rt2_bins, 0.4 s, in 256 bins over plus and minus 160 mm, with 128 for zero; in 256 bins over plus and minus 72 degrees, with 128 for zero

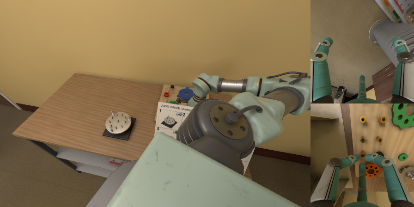R 120 -548 75, 0 0 -100, -17 -98 0, 17, tips 0 -17 147, 14 8 146, -14 8 146. L 346 291 429, 0 0 -100, 0 -100 0, 142, tips 0 82 147, 71 -41 147, -71 -41 147. Base. Head -58 48. Camera 65 -68 676, 35 -57 -74, -85 -53 0

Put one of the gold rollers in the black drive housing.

0 130 127 115 128 128 128 223 128 128 128 128 128 128 128 128 128 128 128 128 128 128 128 0 128 128 128 128 128 128 128 128 128 128 128 128 128 128
